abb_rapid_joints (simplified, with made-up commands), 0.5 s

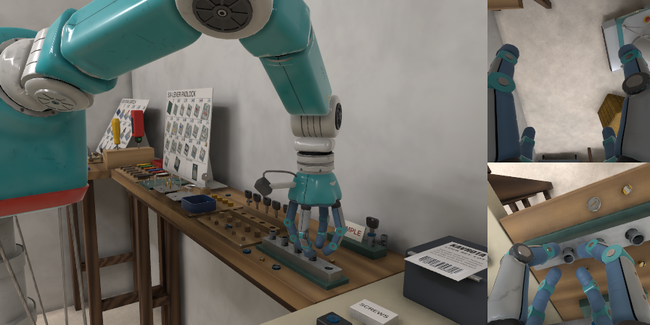R joints 65 108 -91 113 96 -58 8, 316 -545 42, 1 -1 -100, 99 14 0, 29, tips 0 -22 123, 21 0 123, 0 21 123, -21 0 123. L joints 70 126 -63 123 -64 87 -49, 269 502 238, 0 0 -100, 42 -91 0, 126, tips 0 73 123, 73 0 123, 0 -73 123, -73 0 123. Torso joints 403. Base. Camera -240 -864 294, 75 64 -18, 65 -76 0
T_ROB_R: MoveAbsJ [64.9,108.4,-91.2,112.8,96.2,-57.6,8.0], v10, fine, tool0;
T_ROB_R: g_MoveTo 29.3;
T_ROB_R: Set_thumb [0.0,-21.8,123.5];
T_ROB_R: Set_index [21.0,0.0,123.2];
T_ROB_R: Set_middle [0.0,20.9,123.3];
T_ROB_R: Set_ring [-21.3,0.0,123.2];
T_ROB_L: MoveAbsJ [70.3,126.2,-62.7,123.1,-64.3,86.8,-48.6], v10, fine, tool0;
T_ROB_L: g_MoveTo 126.1;
T_ROB_L: Set_thumb [0.0,72.6,123.2];
T_ROB_L: Set_index [72.7,0.0,123.3];
T_ROB_L: Set_middle [0.0,-72.8,123.1];
T_ROB_L: Set_ring [-72.8,0.0,123.1];
Set_torso [403.1];
Set_base [0.0,0.0,0.0];

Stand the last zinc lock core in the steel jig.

T_ROB_R: MoveAbsJ [67.1,106.0,-86.7,106.6,100.8,-66.4,-27.9], v100, fine, tool0;
T_ROB_R: g_MoveTo 122.3;
T_ROB_R: Set_thumb [0.0,-68.4,123.4];
T_ROB_R: Set_index [69.5,0.0,122.8];
T_ROB_R: Set_middle [0.0,69.0,122.9];
T_ROB_R: Set_ring [-69.4,0.0,122.9];
T_ROB_L: MoveAbsJ [70.2,126.1,-62.8,123.1,-64.4,86.7,-48.6], v10, fine, tool0;
T_ROB_L: Set_thumb [0.0,72.7,123.1];
T_ROB_L: Set_index [72.4,0.0,122.7];
